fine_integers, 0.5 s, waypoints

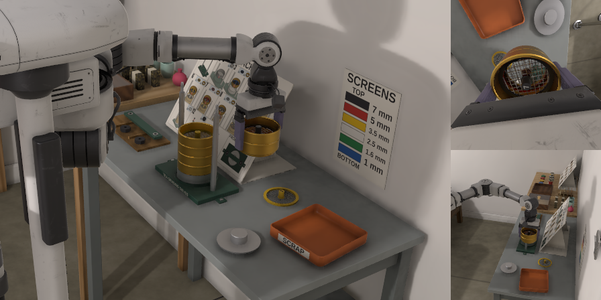R 762 120 212, -1 0 -100, -100 3 1, 100. Base. Camera -233 -1020 959, 55 70 -46, 80 -60 5
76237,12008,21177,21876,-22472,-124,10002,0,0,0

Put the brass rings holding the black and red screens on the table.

76117,11943,8483,21879,-22490,-60,8900,11,23,1
